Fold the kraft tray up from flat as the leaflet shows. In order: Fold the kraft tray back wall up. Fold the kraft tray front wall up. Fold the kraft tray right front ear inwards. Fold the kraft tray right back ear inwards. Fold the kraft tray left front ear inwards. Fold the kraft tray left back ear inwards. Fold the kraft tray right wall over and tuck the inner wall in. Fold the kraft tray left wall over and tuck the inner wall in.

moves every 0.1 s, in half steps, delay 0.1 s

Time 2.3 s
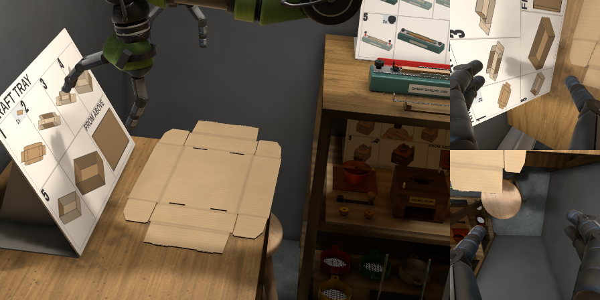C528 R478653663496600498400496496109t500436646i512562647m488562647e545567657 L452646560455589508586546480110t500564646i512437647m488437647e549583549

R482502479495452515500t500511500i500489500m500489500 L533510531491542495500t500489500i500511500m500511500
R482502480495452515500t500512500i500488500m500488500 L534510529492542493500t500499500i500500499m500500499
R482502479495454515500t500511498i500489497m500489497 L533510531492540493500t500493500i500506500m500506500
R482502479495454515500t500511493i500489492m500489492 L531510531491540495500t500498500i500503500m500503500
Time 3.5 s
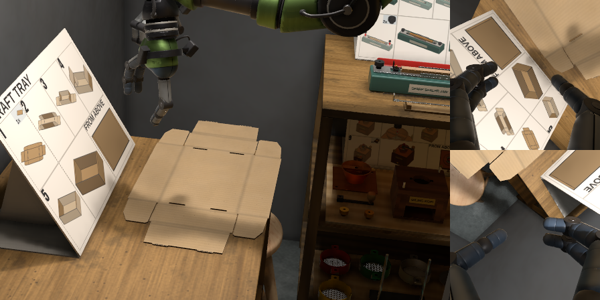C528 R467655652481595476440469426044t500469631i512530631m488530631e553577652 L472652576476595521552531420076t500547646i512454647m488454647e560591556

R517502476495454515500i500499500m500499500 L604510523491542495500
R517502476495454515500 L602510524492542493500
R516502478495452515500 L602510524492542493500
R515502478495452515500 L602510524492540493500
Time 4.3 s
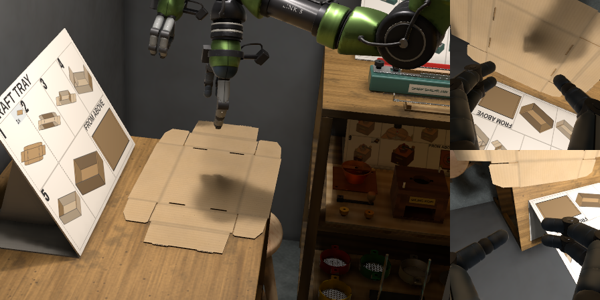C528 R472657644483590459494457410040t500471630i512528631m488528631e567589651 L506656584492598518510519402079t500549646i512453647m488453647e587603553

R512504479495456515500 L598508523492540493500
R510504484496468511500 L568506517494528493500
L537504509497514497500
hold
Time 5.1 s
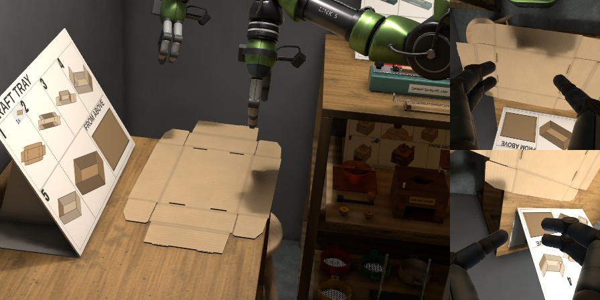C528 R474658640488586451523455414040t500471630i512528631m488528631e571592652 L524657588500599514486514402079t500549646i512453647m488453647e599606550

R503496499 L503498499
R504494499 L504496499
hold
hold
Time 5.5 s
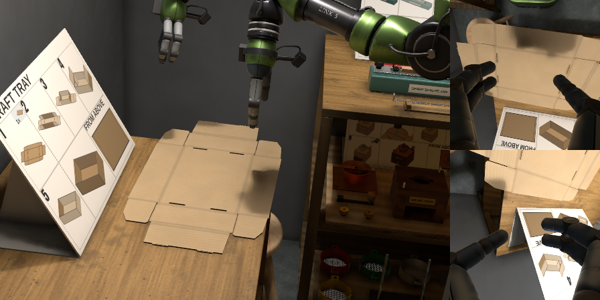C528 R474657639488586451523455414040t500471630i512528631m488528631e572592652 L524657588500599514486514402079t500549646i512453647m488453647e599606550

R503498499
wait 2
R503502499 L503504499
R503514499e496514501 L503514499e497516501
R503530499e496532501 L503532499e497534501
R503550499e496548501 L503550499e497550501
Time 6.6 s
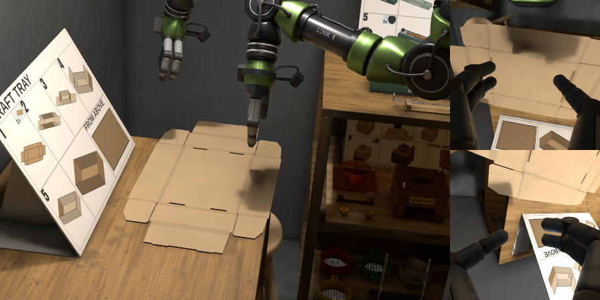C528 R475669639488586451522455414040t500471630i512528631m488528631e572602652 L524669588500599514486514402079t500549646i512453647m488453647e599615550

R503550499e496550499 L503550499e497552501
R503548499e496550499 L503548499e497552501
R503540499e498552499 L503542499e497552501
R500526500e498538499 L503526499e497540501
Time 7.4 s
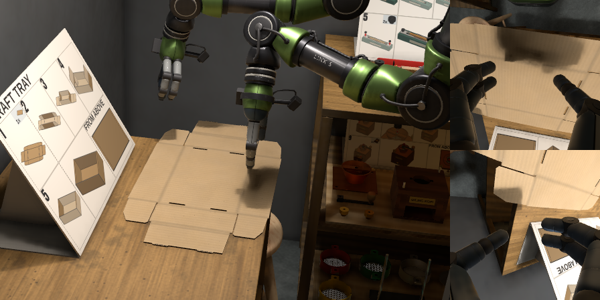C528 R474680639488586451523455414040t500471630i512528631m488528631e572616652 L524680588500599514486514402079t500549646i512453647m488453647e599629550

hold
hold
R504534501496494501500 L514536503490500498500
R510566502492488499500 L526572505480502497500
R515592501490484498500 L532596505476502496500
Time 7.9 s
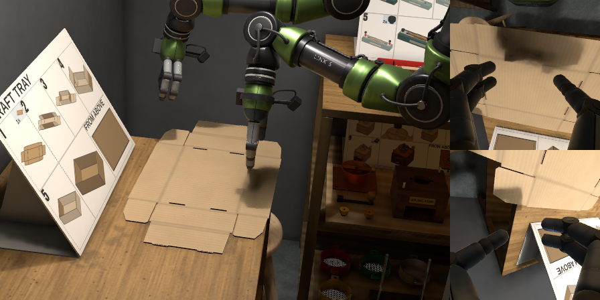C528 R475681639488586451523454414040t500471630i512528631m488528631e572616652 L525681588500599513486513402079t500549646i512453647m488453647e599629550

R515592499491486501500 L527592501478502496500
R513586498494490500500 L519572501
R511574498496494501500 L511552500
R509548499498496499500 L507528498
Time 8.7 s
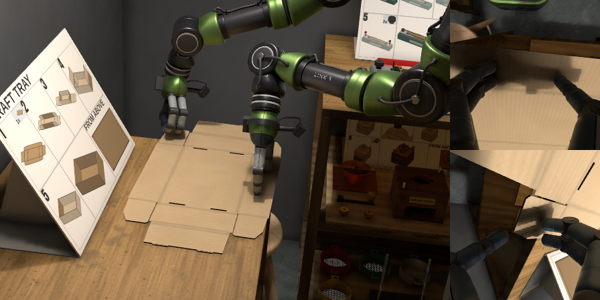C528 R478703639495583444531448420040t500471630i512528631m488528631e564610654 L529698589502600500485501401079t500549645i512453646m488453646e597628553

Li500499501
Lm500498502
Lt500498501
R498500499 Li500498501
R496502499
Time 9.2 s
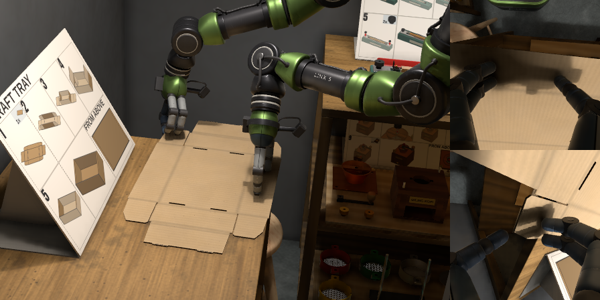C528 R478703639494583444531448420040t500471630i512528631m488528631e564610654 L529698589502600501485501401079t500549645i512453646m488453646e597628553

L505522498497500497500t500498501
hold
Lt500498501
R500498500
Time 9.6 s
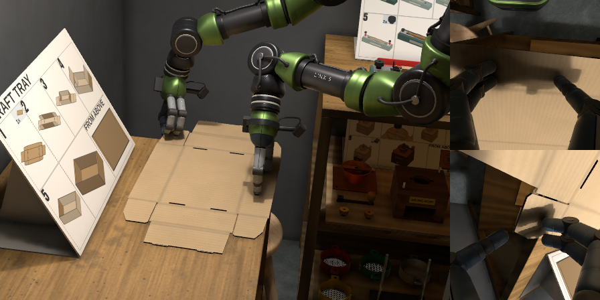C528 R477704639494583444531448420040t500471630i512528631m488528631e563609654 L529698589502600501485501401079t500549645i512453647m488453646e597628553

Lt500498501m500497501
R506498479500496500500
R519500443500488500500
R523490425500482500500
R516474440503480499500 Li500497500
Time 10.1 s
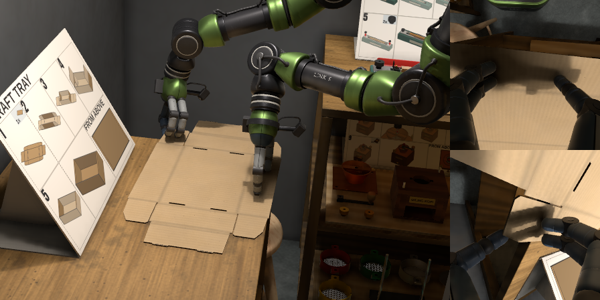C528 R479703634497583444534448421040t500471630i512528631m488528631e564610652 L529697589502600500485501401079t500549646i512453647m488453646e597628553

R503464463506480500500 Lt500497501
R496466475508480503500
R493478461509476505500 Lm500497502
R489490436509470505500t500501500
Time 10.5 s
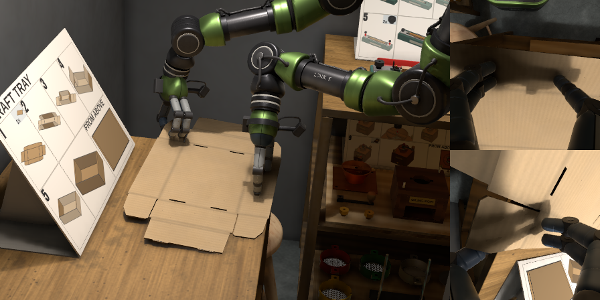C528 R480698627502585447544451424040t500471630i512528631m488528631e567612649 L529697589502600500485500401079t500549646i512453647m488453646e597628553

R494476430508470501500 Lm500496502
R506440449507476492500
R520404475505486487500
R533386491 Lt500498500i500502500m500501501
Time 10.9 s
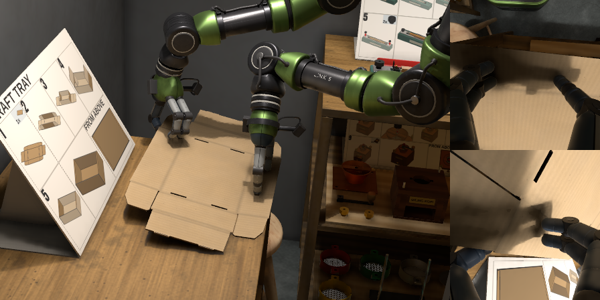C528 R480694618510587451555455430040t500471630i512528631m488528631e565610644 L529697589502600500485501401080t500549646i512451647m488453647e597628553

R546382491500496494500 Lt500495500i500505500m500504500
R557384489 Lt500491500i500508500m500507500
R571390487t500502499 Lt500491500i500507500m500506500
R581396487 Lt500492500i500506500m500504501
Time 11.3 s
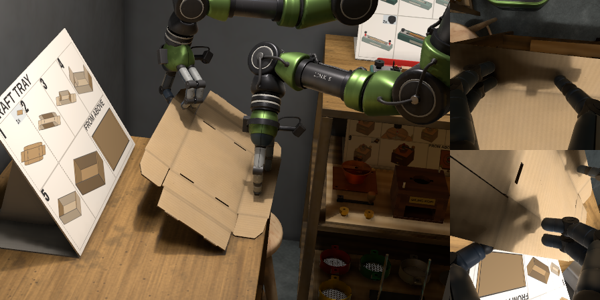C528 R488673616515587453555453431040t500470630i512528631m488528631e573616644 L529698589502600500485501401080t500550645i512452646m488454646e597628553

R572418488 Lt500494500i500504500m500502501
R548450492 Lt500495500
Rt500502499 Lt500496500i500503500m500501501
Lt500497501i500502501
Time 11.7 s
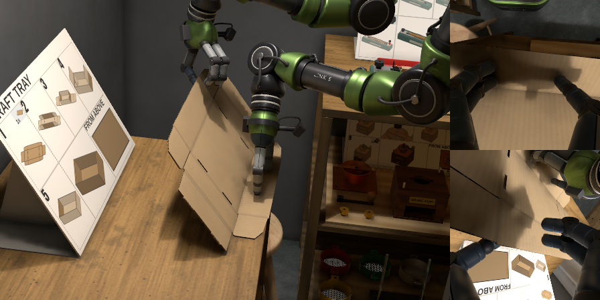C528 R499660614515587453555453431040t500471630i512528631m488528631e582621644 L529698589502600500485501401080t500550645i512452646m488453646e597628553

R484516503 Lm500500501
R457544506
R433574509 Lt500498500
R424594510 Li500501500
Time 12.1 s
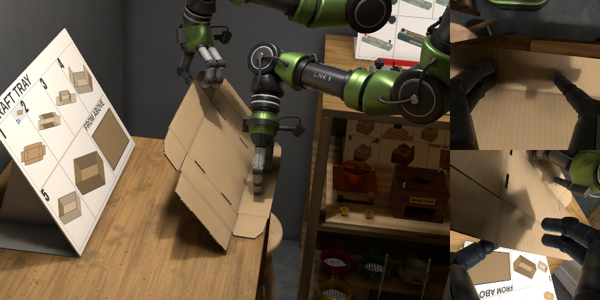C528 R495664614516587453555453431039t500472629i512528631m488528631e581620644 L529698589502600500485501401080t500550645i512452646m488454646e597628553

R426606509
R437614509 Lt500498501
R455598507 L495516492
R475562504 L478504485498502499500
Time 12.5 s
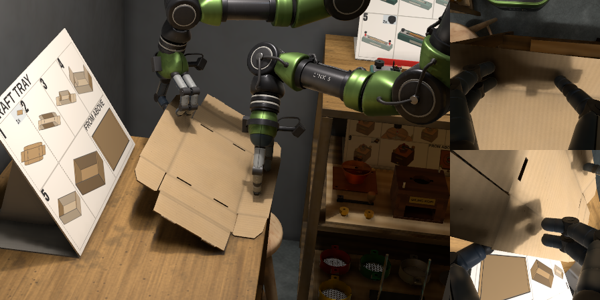C528 R483682616517586453555452431039t500472629i512528631m488528631e569613643 L529698589502600501485501401080t500550645i512452646m488453645e597628553

Rt500499500 L459492479m500500501
L448480474499504502500
R500510500501502503500t500499501 L442472472501504504500
R499522502503504503500 L434470472500504506500t500501500
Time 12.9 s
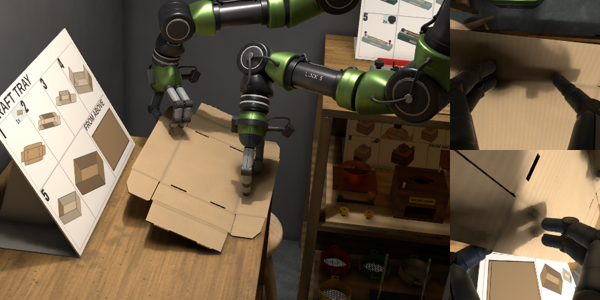C528 R480687616516587453555452431039t500472629i512528631m488528631e564610643 L522696586502600500483500401078t500548646i512452646m488452646e595628554

R501532504503506503500 L428476469500504506500
R499538504503506503500 L424482468500506506500
R496542505503506503500 L422486467502506507500m500499500
R494542504503506503500 L421486467502506507500
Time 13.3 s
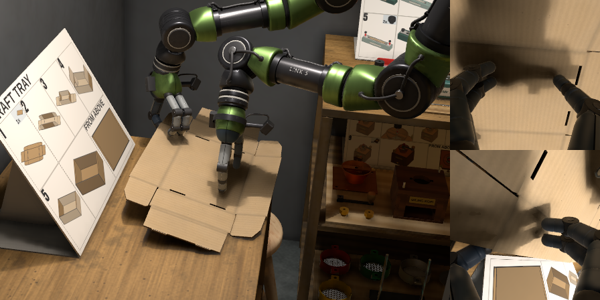C528 R480693617513588454553454429040t500471630i512528631m488528631e564609643 L510692581499600500481500402079t500548646i512453646m488453646e589627555

R495534502 L433498473
L459518485
L486540493
L499548497
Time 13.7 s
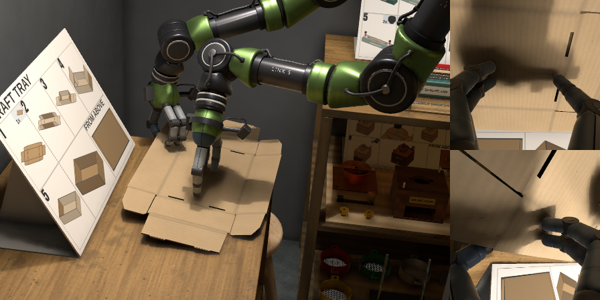C528 R478698617512588454552455427040t500471630i512528631m488528631e560606642 L499693577497600501479501402079t500549646i512453646m488452646e582625556

L503542497
hold
Rt500500499 L505520498i500500501m500500501
hold
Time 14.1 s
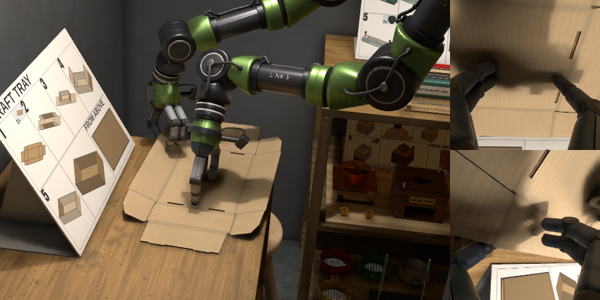C528 R479698617511588454552455427040t500471630i512528631m488528631e560606642 L499697577496600502478501402079t500549645i512452645m488452646e581624556

hold
hold
R508482501502504501500 Li500500502
R516468502t500501500 Lm500501500
R528456500502504501500
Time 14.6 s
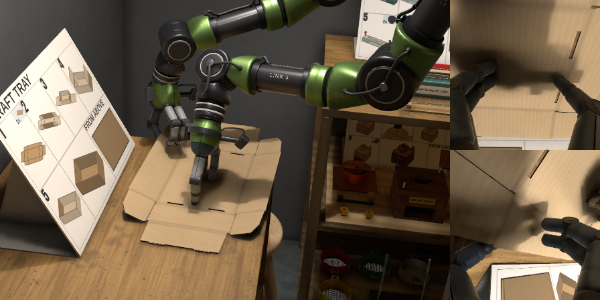C528 R479698617511588454552455427041t500470630i512528631m488528631e560606642 L499698577497600501478501402079t500548645i512452646m488452647e581624557

R537454497
R543460494t500503498
R548468492t500504498
R550478491t500506497 Li500501502
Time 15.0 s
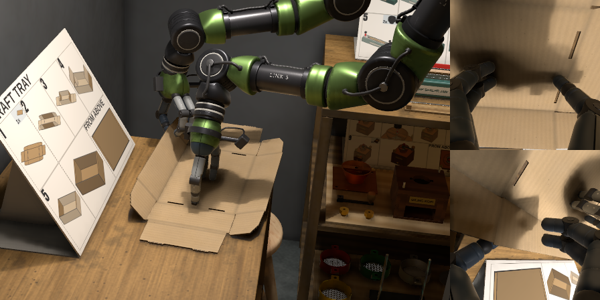C528 R484691617510588454551456426043t500468631i512528631m488528631e570614643 L499697577497600502478501403079t500548645i512452646m488453647e581624556

R554486488
R554498486t500507497 Lt500502501
R554508486t500508497
R552520487
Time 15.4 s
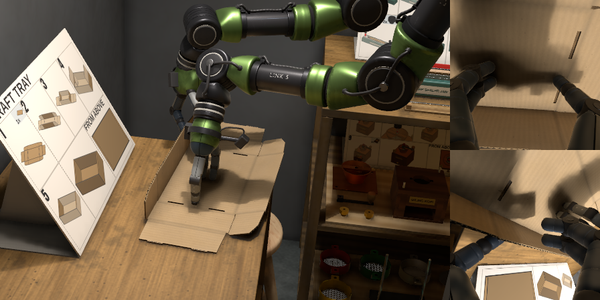C528 R492689616510588454551456426043t500468630i512528631m488528631e580620644 L499697577497600502477501403079t500548645i512452647m488453647e581624556

R547528487t500508497
R535526492t500507498 Lt500502500i500501501
R522518493
Rt500503500
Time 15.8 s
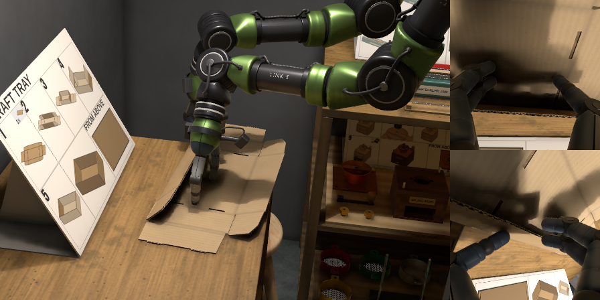C528 R499691614510589455551457426037t500473627i512528631m488528631e587623644 L499697577497600502478501403079t500548646i512452647m488453647e581624557

R508508496 Li500502501
R496498499497502497500t500502501
R480488501496502494500 Lt500502500
R464480506492502493500t500501502
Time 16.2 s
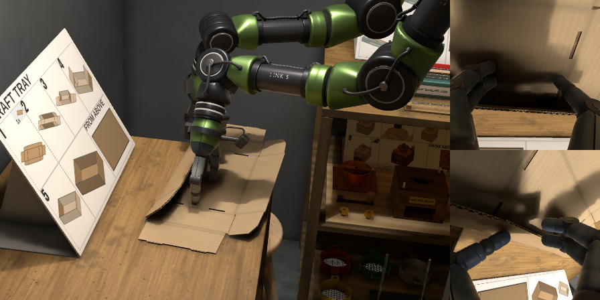C528 R499691614510589455551456426037t500474628i512528631m488528631e587623644 L499697577497600502477501403079t500548646i512452647m488453647e581624557

R450478507488500491500
R445486510486500491500t500499502 Lt500502500
R445492510484500490500t500498501 L503518497497498501500
R447496511484500490500t500498501 Li500502501
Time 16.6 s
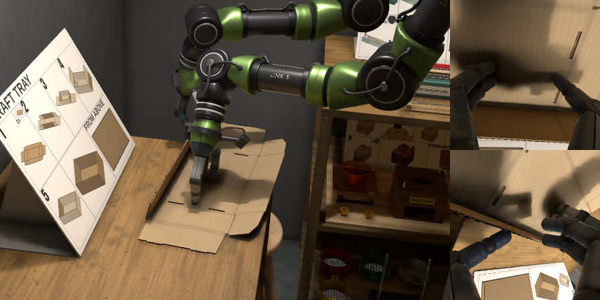C528 R493688615513585449549450429037t500474630i512528631m488528631e578619645 L499697577497600502477501403079t500548645i512452647m488453647e581624557

R454496511488502491500t500498500
R465484515501512496500t500498500
R477470517516524504500
R487460519524534509500t500499499 L504516495
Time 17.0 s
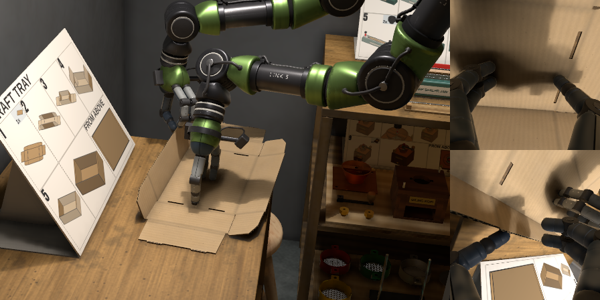C528 R484687617517581444545443431039t500472630i512528631m488528631e566612646 L499697577497600502477501403079t500549645i512452646m488453647e580624557

R496458518525538507500 Lt500503500
R512468515519540501500
R531478514510544495500
R549488512503546491500
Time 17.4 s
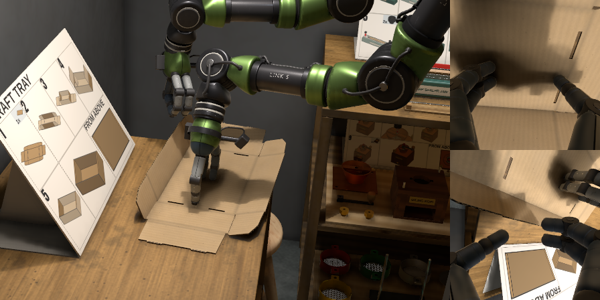C528 R483680621503588453531454417040t500471629i512528631m488528631e572615644 L499697577497600502477501403079t500549645i512452646m488453647e581624557

R555490512500546489500
R555490514498546489500
R553490513498546489500
R553488513498548489500
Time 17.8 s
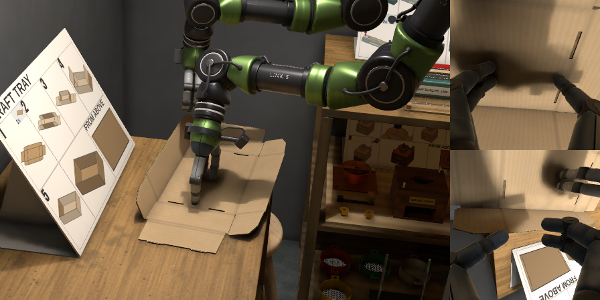C528 R491678623495589454504454411040t500471629i512528631m488528631e580620646 L499697577497600502478501403079t500549645i512452646m488453647e581624557

R554490509498546489500
R559496502495546490500
R562504493493546491500
R568512484490546492500
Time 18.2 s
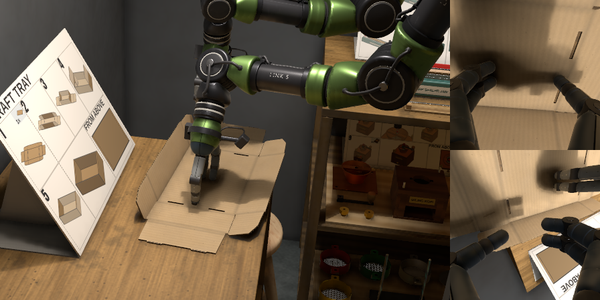C528 R500677625487589455477453415040t500471629i512528631m488528631e589624647 L499697577497600502478501403079t500549645i512452646m488453647e581624557

R567514480488546491500
R568514478488546493500
R565514479488546493500 Lt500503501
R567514480488546493500
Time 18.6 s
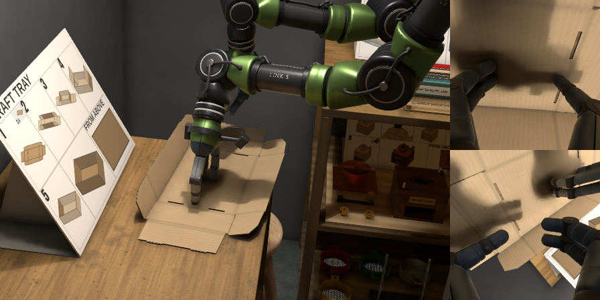C528 R511679622478586455453450427040t500471629i512528631m488528631e600627648 L499697577497600502478501403079t500549645i512452646m488453647e580624557

R564512481488546493500
R564512481488546493500
R565514479488544493500 Lt500503500
R562520476489546494500
